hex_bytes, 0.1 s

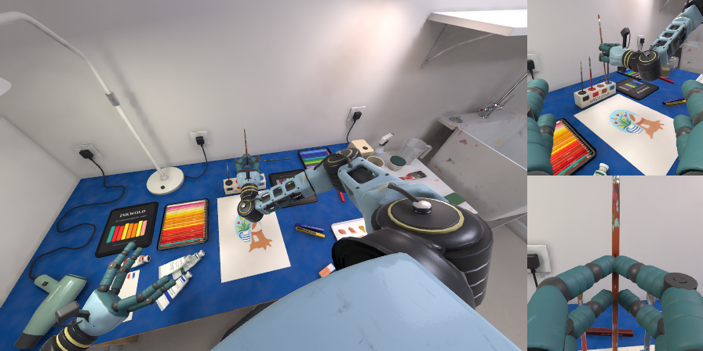R -65 488 508, -11 -6 99, 99 -2 11, 0, tips 19 -6 130, 19 6 129, -19 9 131, -19 -9 131. L -274 462 115, 55 0 83, 83 0 -55, 112, tips 19 66 131, 19 -66 131, -19 -66 131, -19 66 131. Base. Head -34 49. Camera 720, 0 75 66, 100 0 0

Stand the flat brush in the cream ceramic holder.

7F2808842800800800FFF800800800800800800800800800800800800800800800800800800000800800800800800800800800800800800800800800800800800
